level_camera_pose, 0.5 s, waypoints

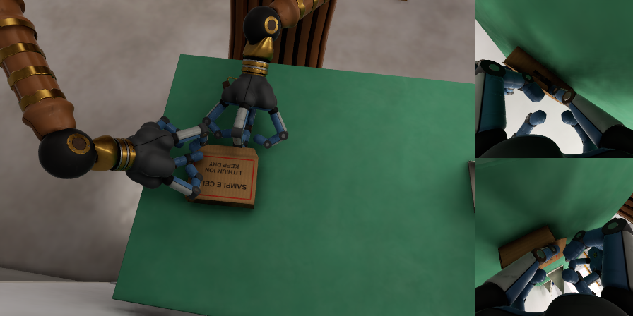R -116 653 272, 60 75 29, 68 -66 32, 11, tips 0 4 176, 34 0 133, 0 35 132, -34 0 132. L -14 672 290, -18 57 -80, 17 82 55, 13, tips 0 -2 178, 35 0 132, 0 -34 132, -34 0 132. Base. Camera 708, -3 93 38, 100 3 0
R471663318560575529568434532011t500500500i500500500m500500500r500500500 L497668323482557420517582555013t500500500i500500500m500500500r500500500 B500500500

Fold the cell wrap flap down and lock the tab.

R471664318559575529568434532020t500490505r500500501 L497668322482557420517582555012
